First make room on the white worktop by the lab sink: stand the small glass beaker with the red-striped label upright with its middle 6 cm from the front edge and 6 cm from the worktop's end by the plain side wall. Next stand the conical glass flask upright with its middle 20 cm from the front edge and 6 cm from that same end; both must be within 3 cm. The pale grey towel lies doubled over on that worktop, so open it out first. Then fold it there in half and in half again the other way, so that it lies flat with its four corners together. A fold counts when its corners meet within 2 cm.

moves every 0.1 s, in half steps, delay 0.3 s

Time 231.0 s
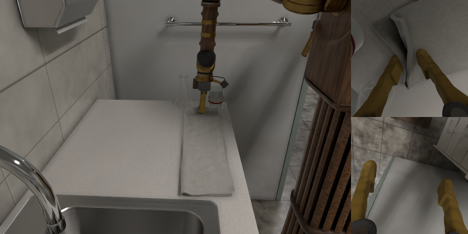C528 R641576509500600499400500507100e702479493 L527630502496600494493494400024e536500494

L504490520
L503476512
L502454500
L502440486502502500512
L502434464502510500500
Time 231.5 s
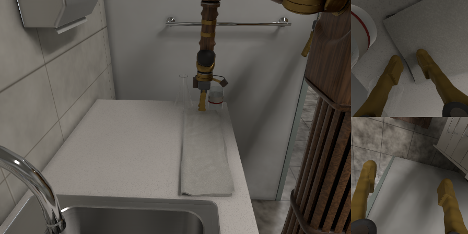C528 R641576509500600499400500507100e702479493 L527630507496600498493498400024e536500493

L502442437500520500500
L500462403500532500500
L499482377500542500500e539496525
L499496361500546500500e556524543
L500500355500550500500e560550549
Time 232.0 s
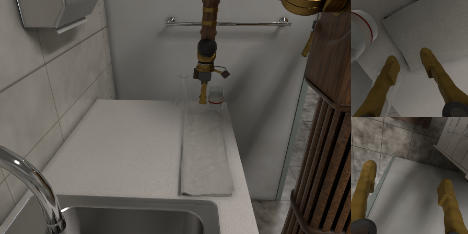C528 R641576509500600499400500507100e702479493 L528620503496600499489499401036e536489491

L502502353500550500500e545564541
L502502353502550498500e528576531
L502502355502550498500
L503502361502550500500
L504502369500550500500
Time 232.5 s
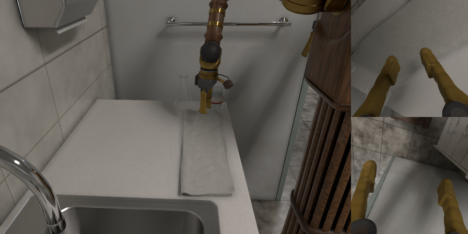C528 R641576509500600499400500507100e702479493 L527618475496600501455499411036e546494498

L505502374500550500500
L507504380500550500500
L509504380500550500500e490592483
L510504382502550500500e489594477
L512502382500550500500
